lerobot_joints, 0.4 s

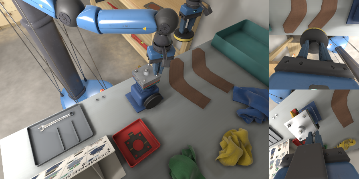R joints -17 54 44 0 -98 -117, 687 -24 1095, 0 1 -100, 71 70 1, 12. L joints 8 49 56 0 -105 135, 689 298 1107, 0 0 -100, -60 -80 0, 36. Torso joints 829. Base. Camera 830 -452 1589, -29 49 -82, 86 51 0
{"right_j1.pos": -17.5, "right_j2.pos": 54.1, "right_j3.pos": 44.0, "right_j4.pos": 0.3, "right_j5.pos": -97.9, "right_j6.pos": -116.9, "right_grip.pos": 13, "left_j1.pos": 7.8, "left_j2.pos": 48.9, "left_j3.pos": 56.4, "left_j4.pos": 0.2, "left_j5.pos": -105.3, "left_j6.pos": 135.1, "left_grip.pos": 38, "t1.pos": 828.9, "forward.pos": 0.0, "left.pos": 0.0, "turn_left.pos": 0.0}

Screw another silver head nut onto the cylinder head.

{"right_j1.pos": -17.5, "right_j2.pos": 54.4, "right_j3.pos": 42.9, "right_j4.pos": 0.3, "right_j5.pos": -97.1, "right_j6.pos": -116.9, "right_grip.pos": 0, "left_j1.pos": 7.8, "left_j2.pos": 48.9, "left_j3.pos": 56.4, "left_j4.pos": 0.2, "left_j5.pos": -105.3, "left_j6.pos": 135.1, "left_grip.pos": 0, "t1.pos": 828.9, "forward.pos": 0.2, "left.pos": 0.1, "turn_left.pos": 0.0}
